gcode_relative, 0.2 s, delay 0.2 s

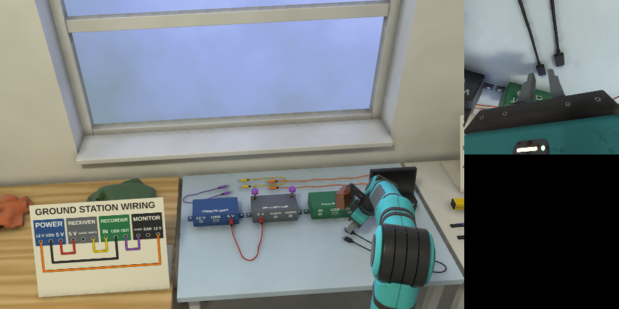R 681 193 32, 9 33 -94, -96 27 0, 26. Camera -576 39 1253, 72 36 -59, 42 -91 -3

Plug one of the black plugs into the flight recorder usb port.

G91 G1 X0.0 Y-0.3 Z-0.8
